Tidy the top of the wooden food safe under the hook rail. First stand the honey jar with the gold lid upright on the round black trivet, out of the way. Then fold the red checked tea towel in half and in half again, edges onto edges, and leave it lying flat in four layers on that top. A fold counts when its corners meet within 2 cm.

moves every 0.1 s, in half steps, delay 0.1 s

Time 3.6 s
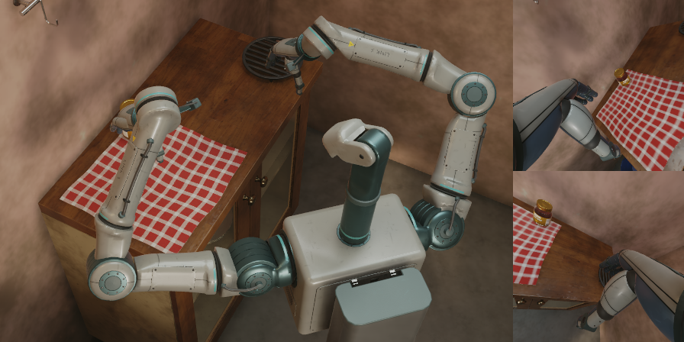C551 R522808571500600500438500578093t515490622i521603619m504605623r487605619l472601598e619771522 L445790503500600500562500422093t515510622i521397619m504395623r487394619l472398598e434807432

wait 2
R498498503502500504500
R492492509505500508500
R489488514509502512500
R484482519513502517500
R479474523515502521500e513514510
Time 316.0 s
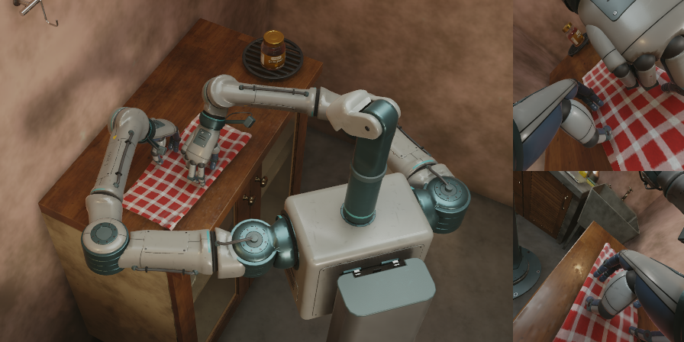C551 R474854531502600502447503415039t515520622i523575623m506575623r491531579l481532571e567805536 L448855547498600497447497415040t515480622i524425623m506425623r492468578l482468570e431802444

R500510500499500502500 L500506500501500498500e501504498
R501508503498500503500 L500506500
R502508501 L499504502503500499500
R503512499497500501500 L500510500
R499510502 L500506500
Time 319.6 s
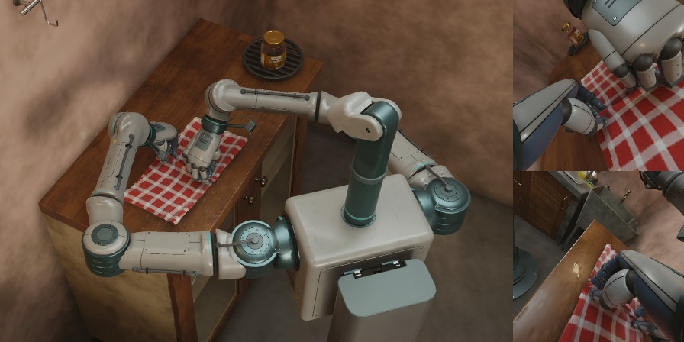C551 R474858531500600500447500415003t514538622i524557621m506555623r491531579l481532571e567808536 L448858547499600499447498415005t515461623i524436623m506446624r492468578l482468570e431803443

Rt501506499i500505501m500499499 Lt501482492i499509498m499510494r500501496l501500497
Rt501507498i500503501m500496498r500500499l501500500 Lt502474487i498513497m498515492l501501496
Rt502516493i499496499m499491495r500499496l501499497 Lt503471485i498512497m498517491r500501496l502501496
Rt503524488i498490497m498485493l502499496 Lr500501496l502501496
Rt504527486i498488497m498483492r500499496 Li498510497m497517491r500501496l502500496
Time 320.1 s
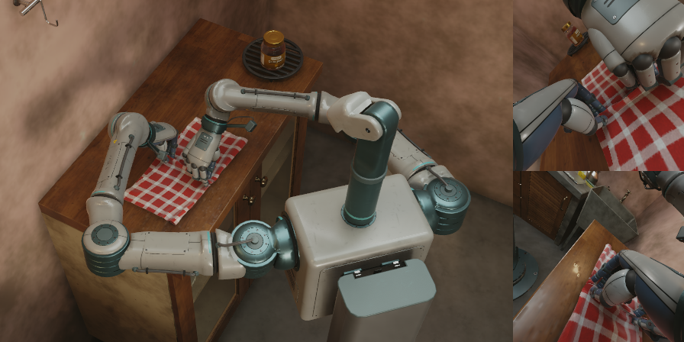C551 R474858531500600500447500415001t515541622i523560622m507554624r491531577l482532569e567808536 L448858547499600499447498415000t516459623i523443622m507446624r492469574l483469566e431803443

Rr500499496l502500496 Lt503471485m498517491r500501496l501501496
Rr500499496l502500496 Lr500501496l501501496
Rt504528486i499492497m498483491r500499496l501499496 Lr500501496
Rm499482491r500499496l501499496 Lm497517491r500501496l500500498
Rr500499496l500499496 Lr500501496
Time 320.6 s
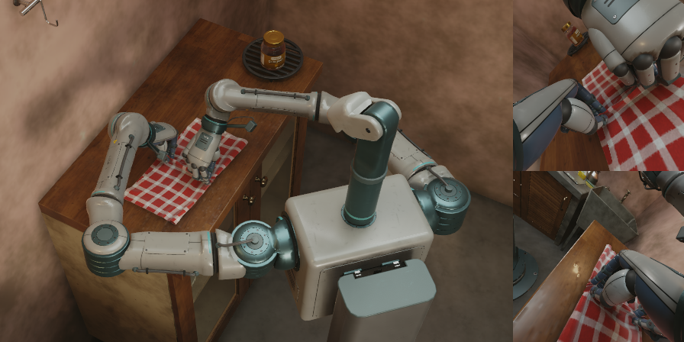C551 R474858530499600500447499415000t514541622i522556621m506553624r491529572l483531563e567808536 L448858547499600499447498415000t517458623i523443622m508447624r492471569l484470560e431803443

R499506502r500499496 L499504502r500501496l500499499
Rr500499496l500500498 L499502502r500500496l500499499
R499502502r500500496l501501498 L497500501l500499499
R501500503 L497498501i499510497
Rr500500497 L499496502r499499498
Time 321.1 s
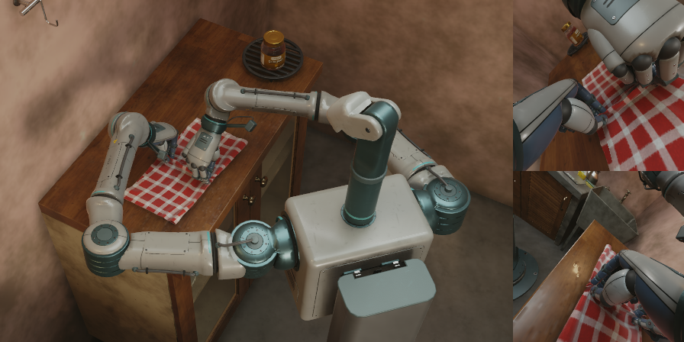C551 R474858531500600500447500415000t514541622i522556621m505553624r492528567l483530558e567808536 L448858547499600498447498415000t517458623i522443622m506448624r492472565l483469557e431803443

R500498500m499482490r500500497 L499494502l501500500
Lt502471484
Lr500500498
Rr500501498
hold
R500500500
R500496500r500500498l500500501 L500496500
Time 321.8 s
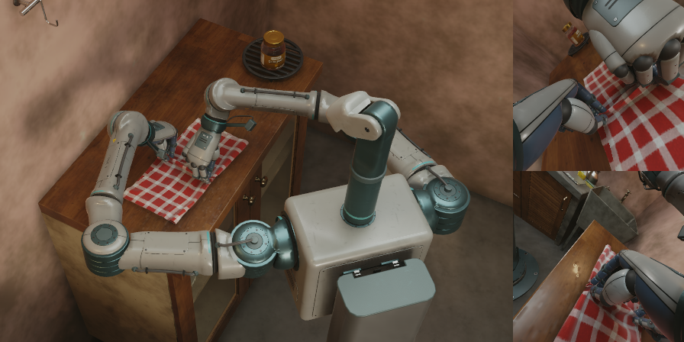C551 R474857531500600500447500415000t515541622i522556621m507553625r492529565l484531556e567807536 L448857547499600498447498415000t517458623i523443622m506448624r492471564l483469556e431803443

R500490500 L500490500
R500488500e500502500 L499488497
R498488499 L499486497
R499486497 L498486499
R499484497 L498486499
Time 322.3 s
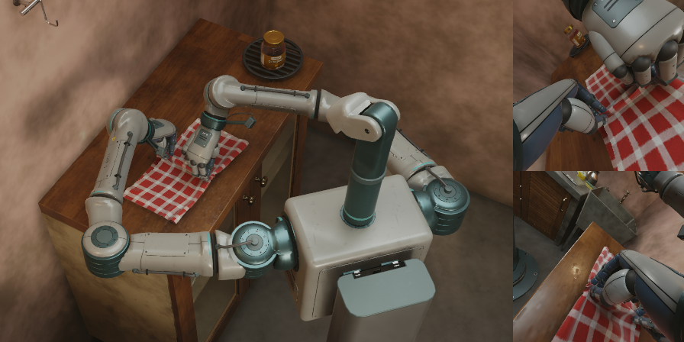C551 R474855531500600500447500415000t515541622i522556621m507553625r492529564l483531556e567807536 L448854547499600499447498415000t517458623i523443622m506448624r492471564l483469556e431803443

R501486498 L500486500
R498486499 L500486500
R498488499 L498488499
R499492497 L498492499
R501496498 L500496500
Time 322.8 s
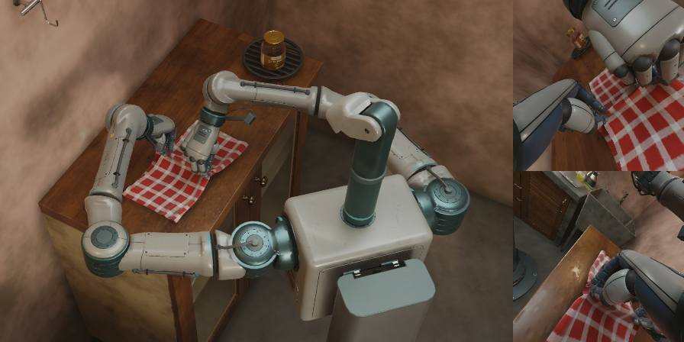C551 R474851530500600500447500415000t515541622i522556621m507553625r492529564l483531556e567805536 L448850546499600499447498415000t517458623i523443622m506448624r492471564l483469556e431802442

hold
R500500500 L500500500
hold
R500498500 L498498499e500488500
R498492499 L498492499
R499486497 L499486497
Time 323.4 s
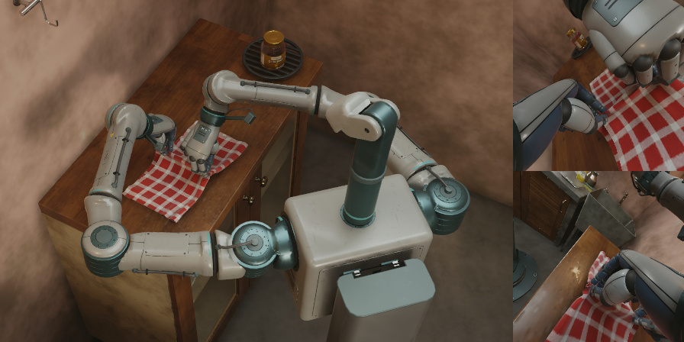C551 R474850530500600500447500415000t515541622i522556621m507553625r492529564l483531556e567803536 L448849546499600498447498415000t517458623i523443622m506448624r492471564l483469556e431801442

R499482495 L498482496
R498478496502500501500 L498478496
R499476495 L497476493
R497474493 L497474493
R495472492501500503500 L497472493
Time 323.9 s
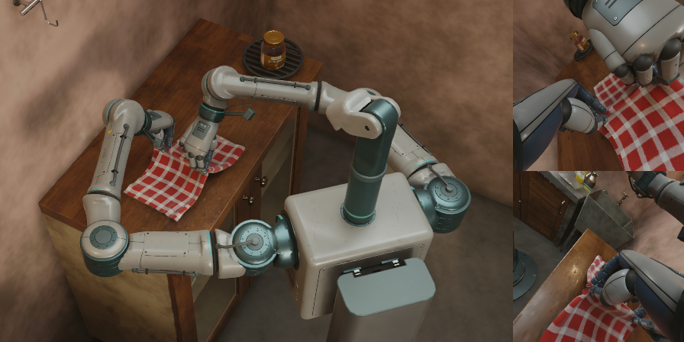C551 R473845529500600500447500415000t515541622i522556621m507553625r492529564l483531556e567801536 L447845545499600498447498415000t517458623i523443622m506448624r492471564l483469556e431800441

R496472491 L495472492
R496472491 L493472491
R495470490 L495472490
R495472490502500501500 L493472489
R496472488 L493472489
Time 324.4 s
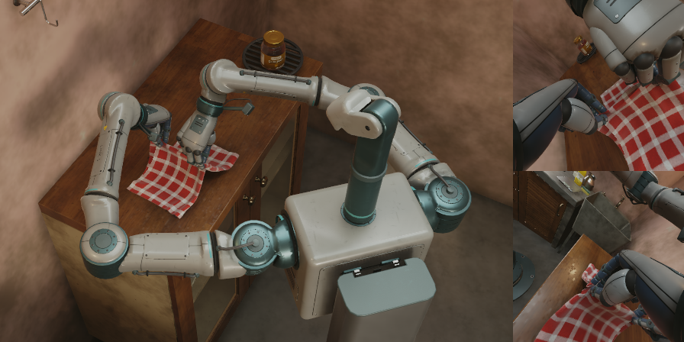C551 R472837527498600501447500415000t515542622i522556621m507553625r492529564l483531556e566796535 L446837543499600499447498415000t517458623i523443622m506448624r492471564l483469556e431800440

R494472487501500503500e498492496 L494472487
R492472486 L494472487
R492472486502500501500 L492470486
R492472486 L490472485
R491474483502500501500 L491474483
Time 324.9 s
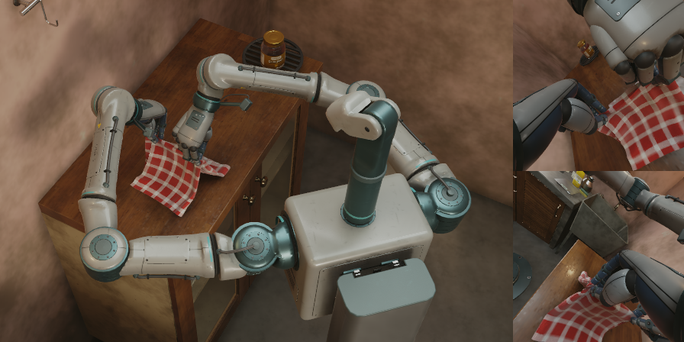C551 R470829523497600502447500415000t515542622i522556621m507553625r492529564l483531556e565793533 L444829539499600499447498415000t517458623i523443622m506448624r492471564l483469556e432800438

R490474482503500502500 L491474483497500501500
R490476482 L490476482
R490478482502500501500 L490478482
R488478481502500501500 L490478482
R490480482502500501500 L490480482
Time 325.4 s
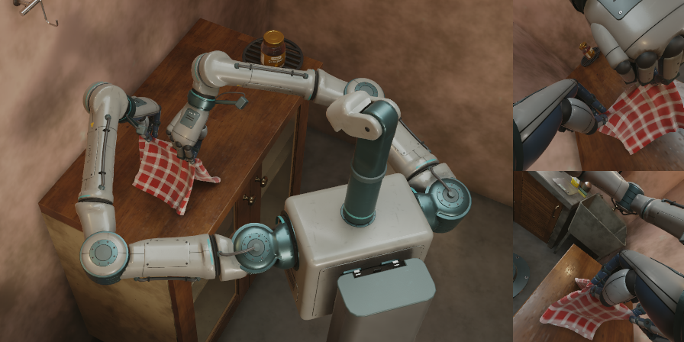C551 R467823519496600504447501415000t515542622i522556621m507553625r492529564l483531556e563788531 L441822535499600498447497415000t517458623i523443622m506448624r492471564l483469556e432800436

R490480482502500501500 L490480482
R492482481502500501500 L489482484
R491484483 L490484485
R490486485502500501500 L492486486499500502500
R492488486 L492488486
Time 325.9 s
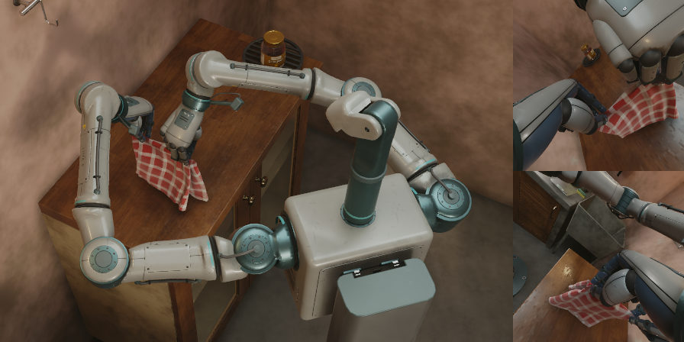C551 R465817514495600506447502415000t515542622i522556621m507553625r492529564l483531556e561785528 L438817530499600498447497415000t517458623i523443622m506448624r492471564l483469556e432801433

R495490490502500501500 L495490490
R496494495 L498494496
hold
L500500500
hold
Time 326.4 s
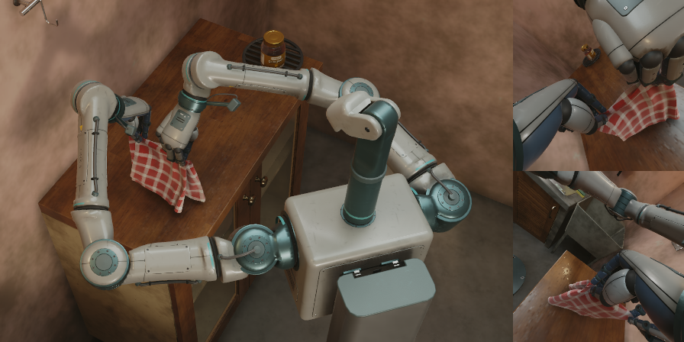C551 R463815511494600507447503415000t515542622i522556621m507553625r492529564l483531556e559784526 L437815528498600497447497415000t517458623i523443622m506448624r492471564l483469556e432801433

hold
hold
hold
hold
hold
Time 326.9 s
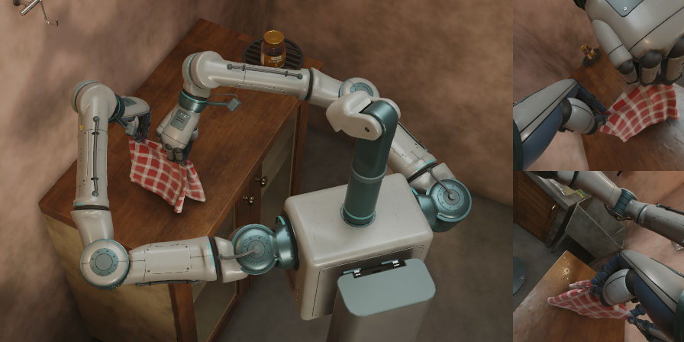C551 R463815511494600507447503415000t515542622i522556621m507553625r492529564l483531556e559784526 L437815528498600497447496415000t517458623i523443622m506448624r492471564l483469556e432801433

hold
hold
hold
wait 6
R503492502e501502503 L501492503
R506482506 L503482507
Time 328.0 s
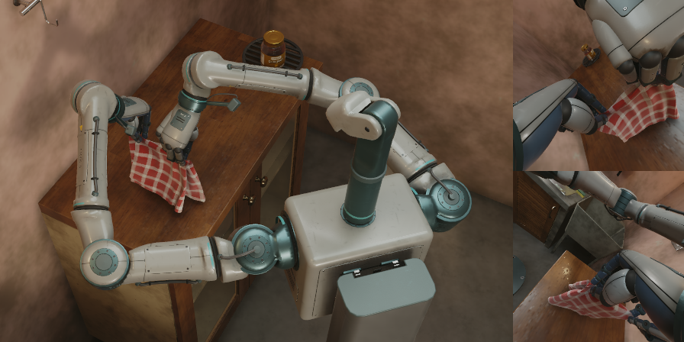C551 R463815512494600507447503415000t515542622i522556621m507553625r492529564l483531556e559784527 L437815528498600497447496415000t517458623i523443622m506448624r492471564l483469556e432801433

R507478511 L507476509501500498500
R508476514497500501500 L507476511
R508480514 L508480514503498499500
R510486515 L510486518
R512492519500498500500 L512492519501500498500
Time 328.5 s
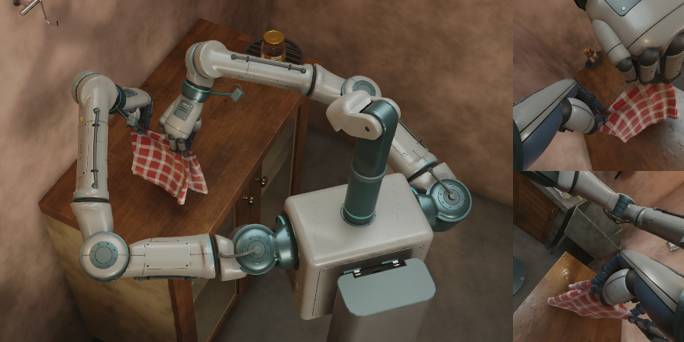C551 R465810514494600506447502415000t515542622i522556621m507553625r492529564l483531556e560782527 L439810530499600498447498415000t517458623i523443622m506448624r492471564l483469556e432798436

R514494523 L511494521504500498500
R515496525497498501500 L513498524
R516496528 L515498525503498499500
R516498528 L515498525503498499500
R516500528 L515498525504498498500
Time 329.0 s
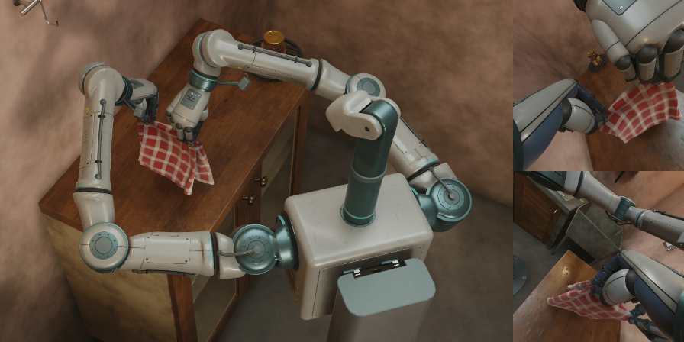C551 R469808521493600505448500414000t515542622i522556621m507553625r492529564l483531556e563782529 L442808536500600500448500415000t517458623i523443622m506448624r492471564l483469556e432796440

R514500527 L515498525
R514498527500498500500 L515500525
R513500524 L512500523503498499500
R511500521 L510500518
R507500511500500500500 L507500509
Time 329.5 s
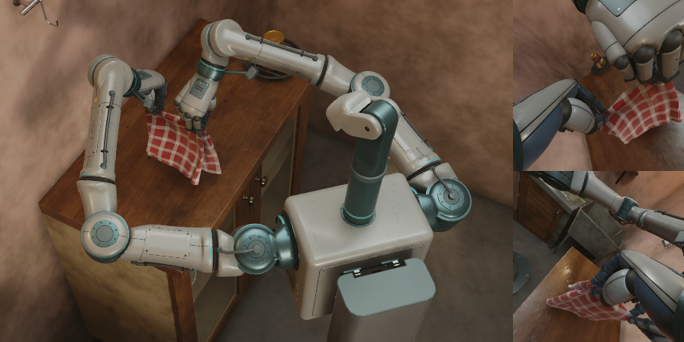C551 R473808528493600504449500414000t515542622i522556621m507553625r492529564l483531556e565783531 L446808543501600502449503414000t517458623i523443622m506448624r492471564l483469556e432794444

hold
L500500500
hold
Rt504527485
hold
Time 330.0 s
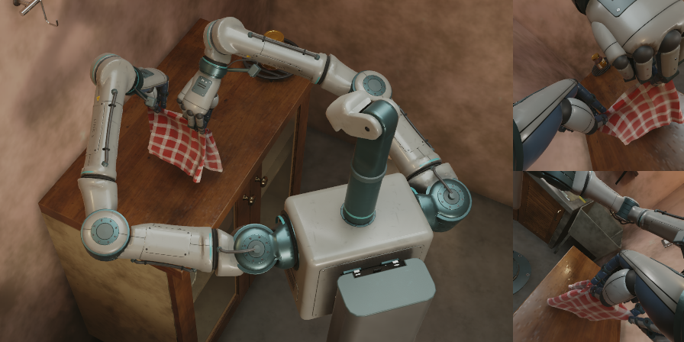C551 R474808529493600504449500414000t515542622i522556621m507553625r492529564l483531556e566783531 L447808545501600503449503414000t517458623i523443622m506448624r492471564l483469556e432793445

hold
hold
R500500500
hold
hold
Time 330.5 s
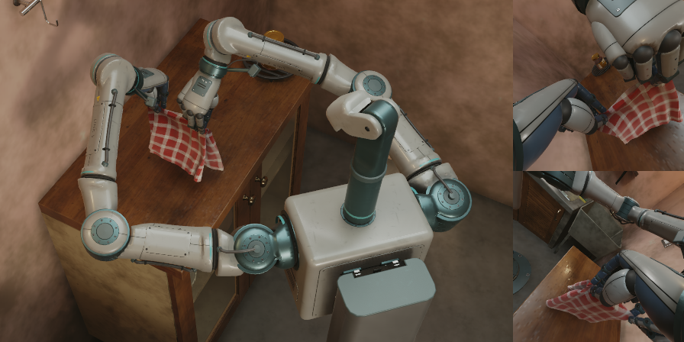C551 R474808529493600504449500414000t515542622i522556621m507553625r492529564l483531556e566783531 L447808545501600503449503414000t517458623i523443622m506448624r492471564l483469556e432793445

hold
hold
hold
hold
hold
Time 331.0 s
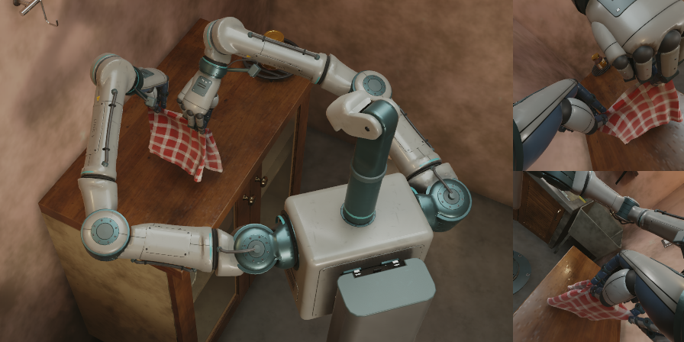C551 R474808529493600504449500414000t515542622i522556621m507553625r492529564l483531556e566783531 L447808545501600503449503414000t517458623i523443622m506448624r492471564l483469556e432793445

hold
hold
hold
hold
hold
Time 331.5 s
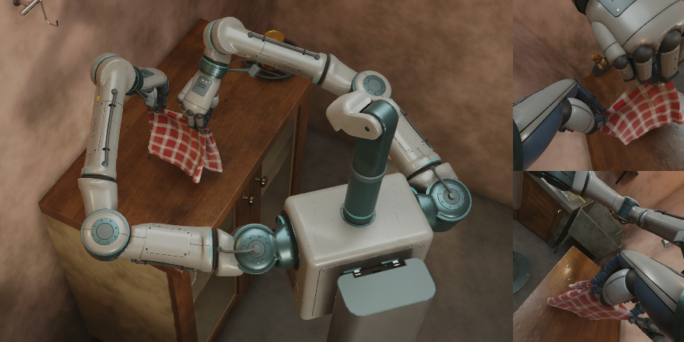C551 R474808529493600504449500414000t515542622i522556621m507553625r492529564l483531556e566783531 L447808545501600503449503414000t517458623i523443622m506448624r492471564l483469556e432793445

hold
hold
hold
hold
hold
